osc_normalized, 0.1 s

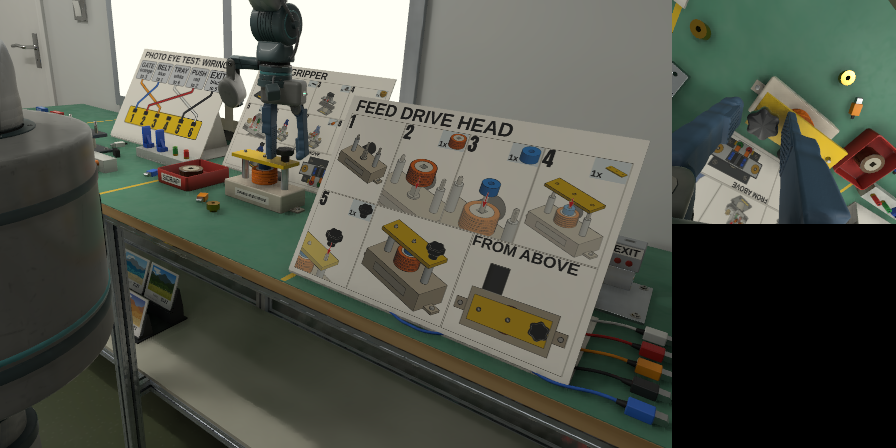R 597 36 117, 0 0 -100, -37 93 0, 50. Base. Camera -149 -643 364, 77 53 -37, 59 -81 6

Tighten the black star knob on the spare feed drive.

[-0.022, -0.011, 0.004, -0.001, 0.004, 0.221, -0.12, 0.000, 0.000, 0.000]
